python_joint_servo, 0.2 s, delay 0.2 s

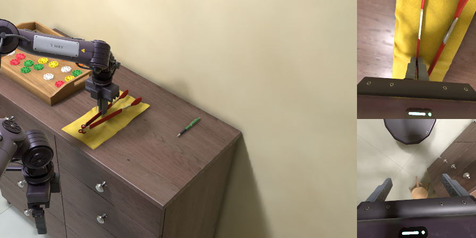R joints 150 10 -100 112 -63 54 -160, 305 45 156, 0 0 -100, 0 100 0, 110. L joints -23 134 -7 82 -58 44 -26, 446 561 35, 0 0 -100, 79 -62 0, 3. Torso joints 562. Camera 460 -672 1079, 16 74 -65, 99 -13 9
right.servo_j([2.619, 0.176, -1.750, 1.958, -1.098, 0.947, -2.787])
right.gripper.move(0.110)
left.servo_j([-0.402, 2.341, -0.124, 1.435, -1.009, 0.774, -0.452])
left.gripper.move(0.003)
torso.move(0.562)

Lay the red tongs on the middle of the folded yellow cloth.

left.servo_j([-0.413, 2.324, -0.122, 1.441, -0.993, 0.753, -0.442])
left.gripper.move(0.000)
